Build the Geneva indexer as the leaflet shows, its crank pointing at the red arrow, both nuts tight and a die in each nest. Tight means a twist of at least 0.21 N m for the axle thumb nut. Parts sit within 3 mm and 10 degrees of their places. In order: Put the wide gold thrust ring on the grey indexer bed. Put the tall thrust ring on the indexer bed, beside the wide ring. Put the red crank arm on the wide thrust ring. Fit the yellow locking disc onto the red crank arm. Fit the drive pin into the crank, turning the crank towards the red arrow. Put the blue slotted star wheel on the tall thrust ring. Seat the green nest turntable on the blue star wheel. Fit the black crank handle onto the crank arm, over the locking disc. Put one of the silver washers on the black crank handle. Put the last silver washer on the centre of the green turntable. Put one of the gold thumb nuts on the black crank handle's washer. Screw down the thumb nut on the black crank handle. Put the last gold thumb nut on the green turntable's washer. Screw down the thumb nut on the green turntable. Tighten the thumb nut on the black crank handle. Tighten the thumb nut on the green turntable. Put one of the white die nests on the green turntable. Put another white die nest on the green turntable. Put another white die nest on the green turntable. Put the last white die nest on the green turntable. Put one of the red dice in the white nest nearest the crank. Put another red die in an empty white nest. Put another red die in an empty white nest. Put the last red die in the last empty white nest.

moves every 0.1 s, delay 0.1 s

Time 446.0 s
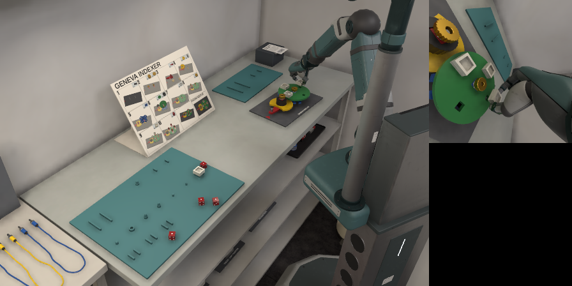C536 R597713662535588532431501572014t516527624i516567625m506545563e614610559

R500501500
hold
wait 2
R500501500500499499500
R500502499501498499500
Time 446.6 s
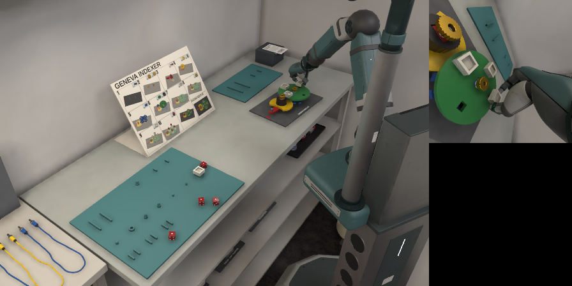C536 R597714662535588532431501572014t516527624i516567625m506545563e614610560

R500504499501499499500
R500505499
R500505500
R500505500
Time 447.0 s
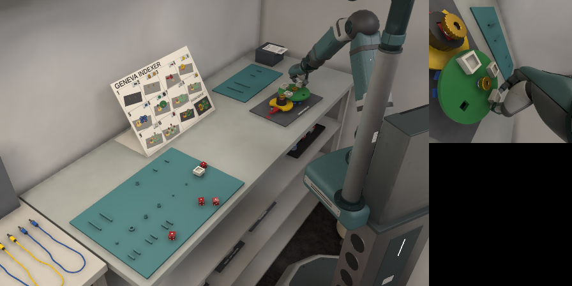C536 R597715662535587534430501571014t516527624i516567625m506545563e614610560

hold
hold
hold
hold
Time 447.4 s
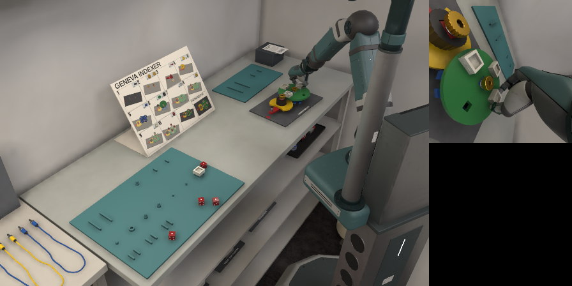C536 R597717662535587534430501571014t516527624i516567625m506545563e614611561

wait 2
Rt502512497i501489497
Rt500504499i500496499
Rt500499500i500501500
Rt499497500i500503500
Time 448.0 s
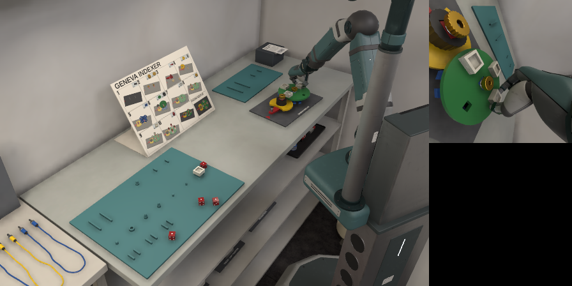C536 R597717662535587534430501571014t516527624i515567625m506545563e614611561

Rt500497500i501503500
hold
Rt500498500i500501500m500499502
Rm500499506
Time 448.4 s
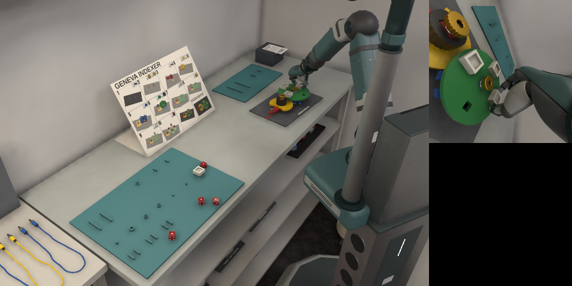C536 R597717662535587534430501571019t516523624i516571625m506545563e614611561

Rm500499508
Rm500499507
Rt499500500m500500505
Ri499501500
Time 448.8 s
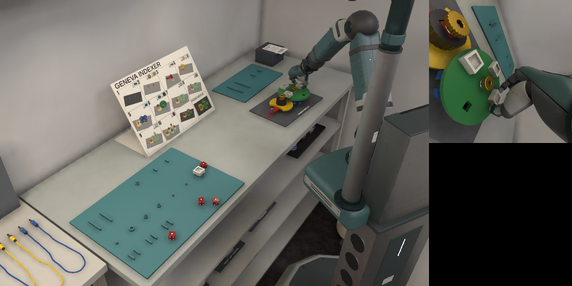C536 R597717662535587534430501571019t516523624i516571625m506543571e614611561

Rm500500502
Rm500500502
R500493500
R500485501m500501501
R502475502
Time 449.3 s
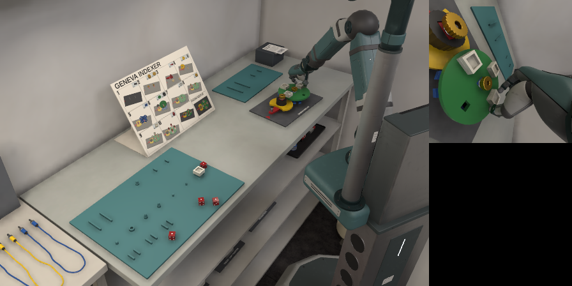C536 R597715662535587534430501571020t515522624i515572625m506543574e614610560

R505471504500501500500
R508478508500502500500
R510488511500502500500
R509496509499502500500
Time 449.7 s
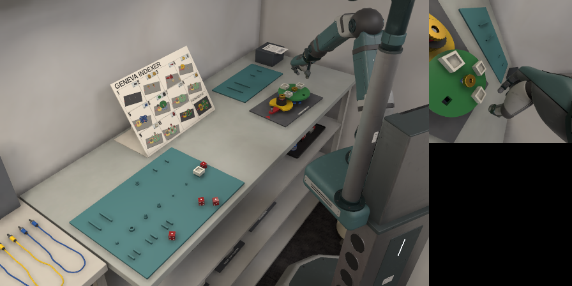C536 R599705664536587533431501572020t515523624i515572625m506544574e615608556

R506498506
hold
R501499501
hold
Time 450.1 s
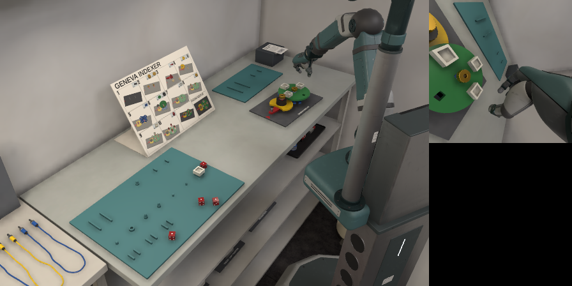C536 R601704666537587532432502573020t515523624i515572625m506544574e616608558

hold
hold
B501500495
B505500482
B511500463
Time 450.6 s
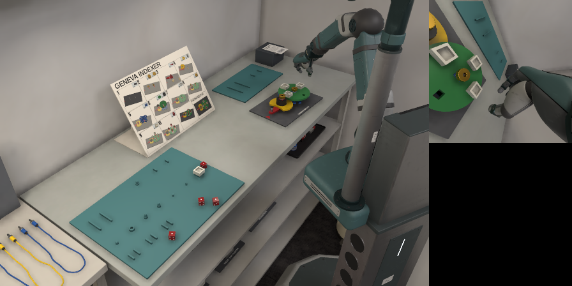C536 R603704667537587532433502574020t515523624i515572625m506544574e616608558

R501501501500500500500 B516499447
B518499438
R501500500 B519499437
B517499442
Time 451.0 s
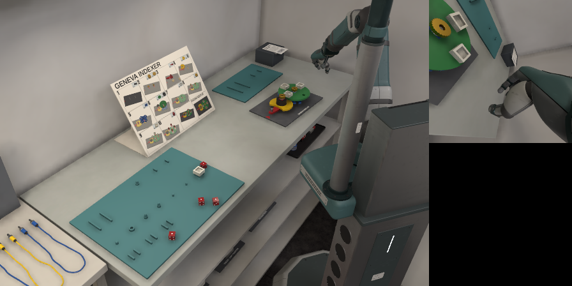C536 R627704675542587526445502584020t515523624i515572625m506544574e623608564

B514499453
B509500470
R499499499
R498499500
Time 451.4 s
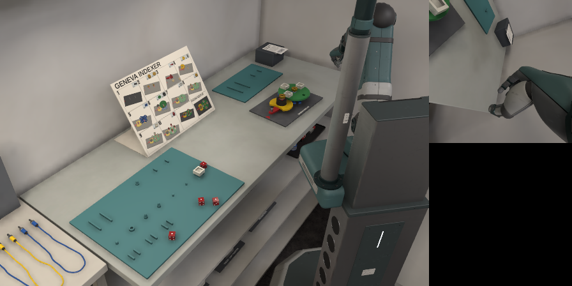C536 R647704679544587520456502590020t515523624i515572625m506544574e630608570

hold
hold
hold
hold
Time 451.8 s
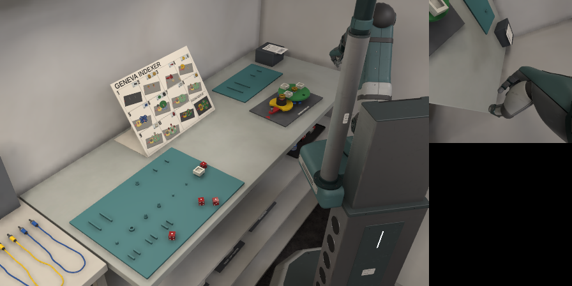C536 R646704679544587521455502589020t515523624i515572625m506544574e630608571

R491500491500500502500t500496500i500504500
R481501481501501504500
R471502471501501506500i500503500
R464503465501501507500
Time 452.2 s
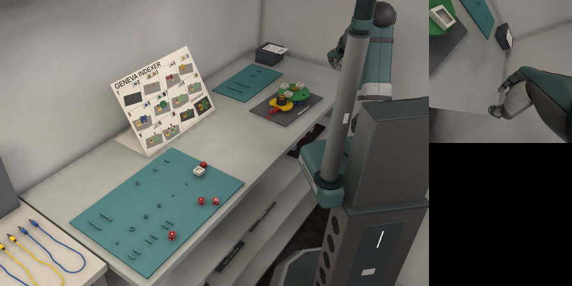C536 R640704674541589521456499590025t515520624i515575625m506544575e629607568

R460503462500501508500
R460503461500501509500
R460503460500501509500
R459503461499500509500
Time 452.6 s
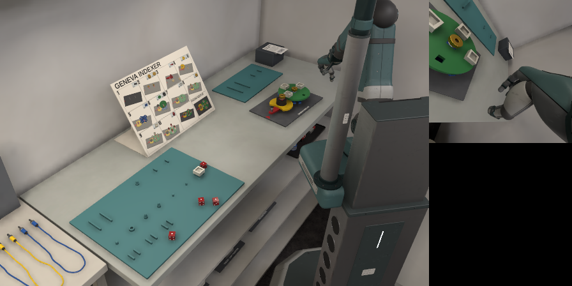C536 R624706658531593522458493590026t515519624i515575625m506544575e625601557

R458503461499499509500
R458503461499498509500
R459503461498498508500
R459503461498497509500
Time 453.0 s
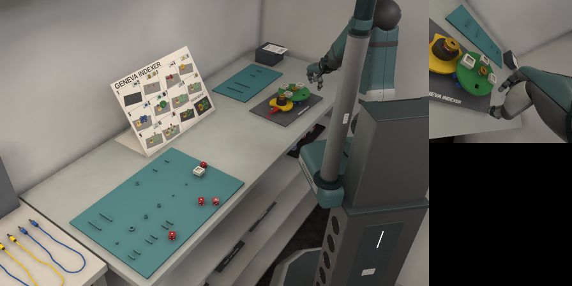C536 R607707642519596522458488590026t515519624i515576625m506544575e622597546

R457504461498497509500
R456503462498496509500
R454503465497495509500
R452504469497494509500
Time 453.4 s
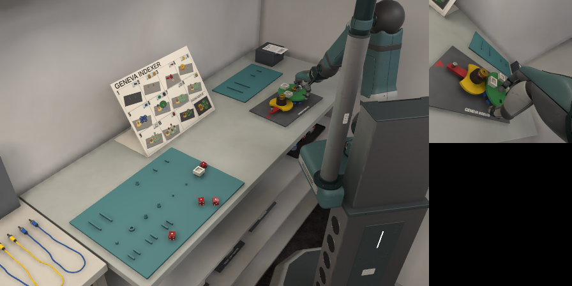C536 R589709626506598520455484588026t515519624i515576625m506544575e621595537

R449504472496494508500
R448503473496493508500
R448503472496493508500
R449503470495493508500
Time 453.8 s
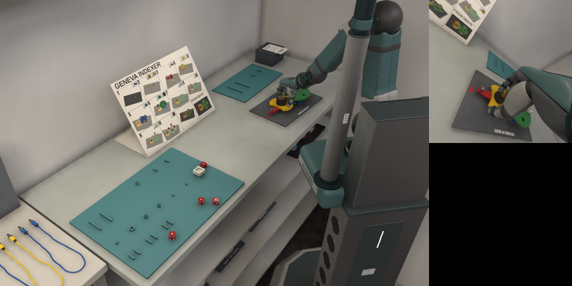C536 R569710615494599516449483584026t515519624i515576625m506544575e619595535

R450503467495493507500
R452503464495493507500
R455503461495493507500
R457503459494493507500
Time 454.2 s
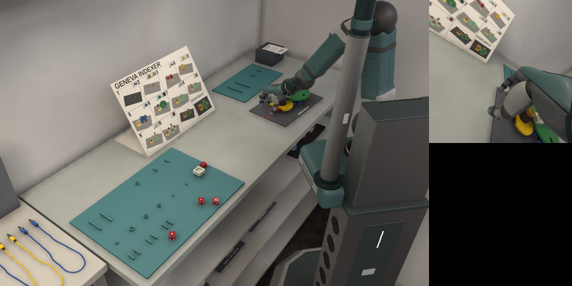C536 R550711601483598508443483580026t515519624i515576625m506544575e615596535

R459503457494493506500
R461503455494492506500
R464504452493493506500
R467504451493493506500
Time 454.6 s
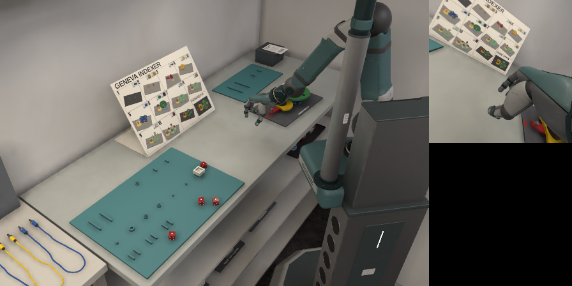C536 R534713584474597498436484575026t515519624i515576625m506544575e611596534

R468503450492493505500
R469504449491494505500
R467504451491494505500
R464504453491494504500
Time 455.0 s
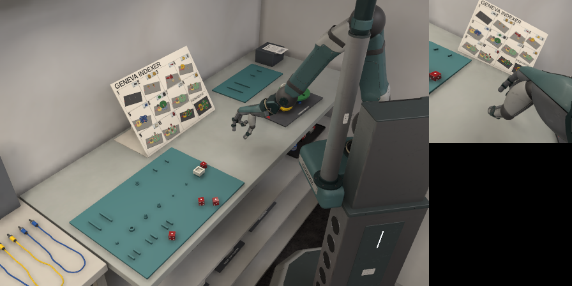C536 R521714563468594485431488571026t515519624i515576625m506544575e606597533

R460503456491495504500
R458503458491496504500
R458504459491497503500
R458504459491497503500
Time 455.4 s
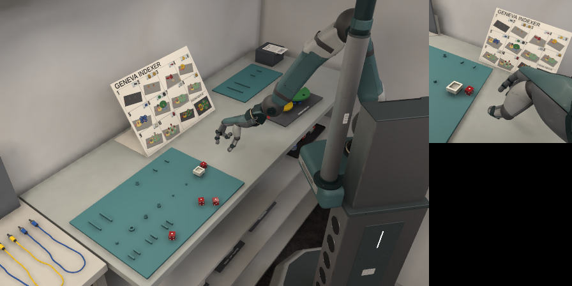C536 R505715546465589472427493568026t515519624i515576625m506544575e597599532

R458504459491497503500
R460504461492498502500
R468506469493499501500
R479508480495500501500
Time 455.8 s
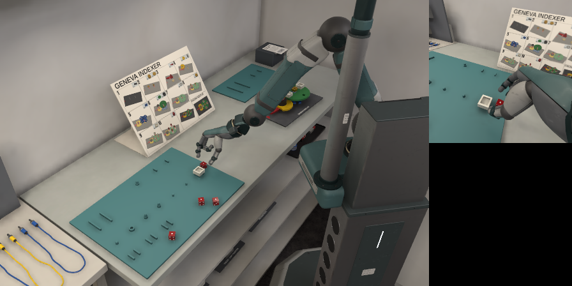C536 R488717530464584461425499566026t515519624i515576625m506544575e585604529

R490508490
R497506496
R499503498
hold
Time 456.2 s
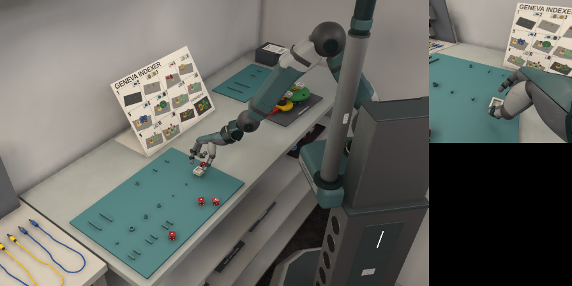C536 R484720526463583458425500566026t515519624i515576625m506544575e580607528

R500500500
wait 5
R500500501
hold
hold
hold
R501505500500500501500
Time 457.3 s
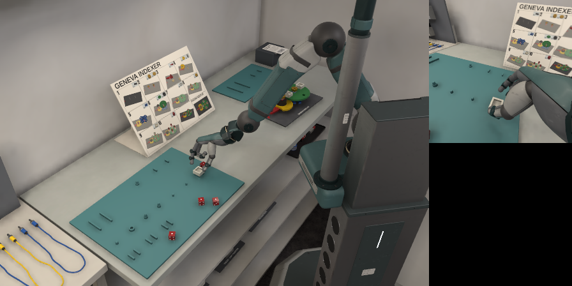C536 R484720526463583458425500566026t515519624i515576625m506544575e579607528

R503510500499501501500
R502511501499501501500
R501510501
R500507500
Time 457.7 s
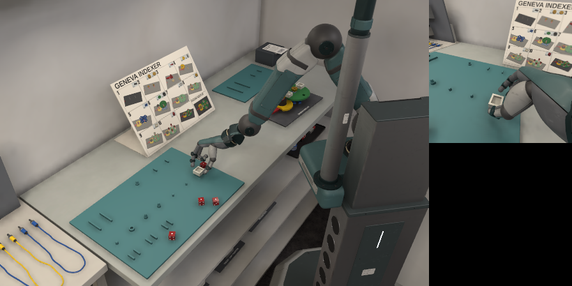C536 R485724527462582458425500567026t515519624i515576625m506544575e577609528

R500505500
hold
R501500500
Rt500507500i500494500
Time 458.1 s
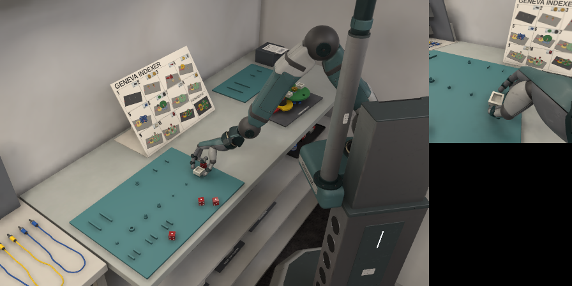C536 R485726527462582458425500567026t515519624i515576625m506544575e575610528

Rt500513500i500488500
Ri500488500
Rt501504499i501496499m500500499
Rt501508497i502492497m500500497
